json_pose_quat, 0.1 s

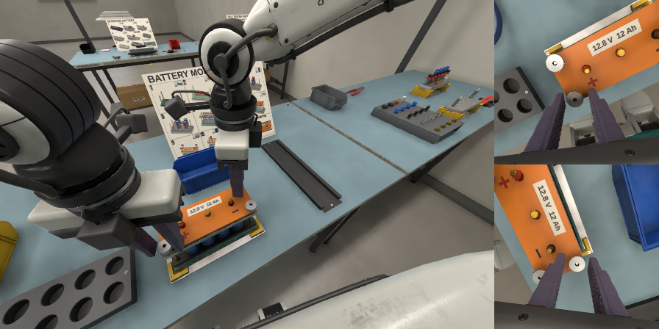R 382 -70 121, 0 0 -100, 95 -30 0, 35. L 287 87 120, 0 0 -100, -12 -99 0, 36. Base. Camera 148 -23 426, 68 -20 -71, -28 -96 0
{"right": {"position": [0.382, -0.070, 0.121], "rotation": [0.002, 0.807, 0.590, 0.002], "gripper": 0.035}, "left": {"position": [0.287, 0.087, 0.120], "rotation": [0.001, 0.998, -0.060, 0.002], "gripper": 0.036}, "base": [0.000, 0.000, 0.000]}

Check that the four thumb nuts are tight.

{"right": {"position": [0.381, -0.070, 0.128], "rotation": [0.002, 0.762, 0.648, 0.002]}, "left": {"position": [0.289, 0.088, 0.129], "rotation": [0.000, 1.000, 0.027, 0.002]}}
